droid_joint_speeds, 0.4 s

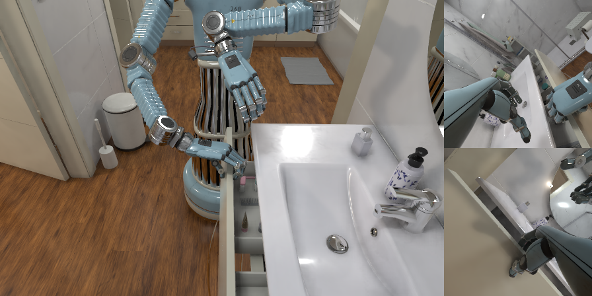R joints 49 29 -53 55 121 -48 -101, 561 21 760, 21 19 -96, 0 98 20, 20, tips 16 70 128, 24 106 127, 6 107 127, -11 109 122, -28 113 106. L joints 86 36 -82 116 43 -112 104, 505 59 964, -8 25 -97, -95 -31 0, 69, tips 17 -47 128, 25 -132 127, 7 -132 127, -12 -133 123, -28 -135 106. Torso joints 395. Camera 1203 6 1404, -77 -1 -64, -1 100 1

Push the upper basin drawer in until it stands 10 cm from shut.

[-0.01, 0.03, -0.01, 0.08, -0.03, 0.06, 0.07, 0.94, -0.004, -0.031, 0.013, 0.001, 0.018, 0.005, 0.001, 0.014, 0.004, 0.000, 0.006, 0.001, 0.000, 0.000, 0.000, 0.00, 0.00, 0.00, 0.00, 0.00, 0.00, 0.00, 0.36, 0.000, 0.000, 0.000, 0.000, 0.000, 0.000, 0.000, 0.000, 0.000, 0.000, 0.000, 0.000, 0.000, 0.000, 0.000, 0.000]
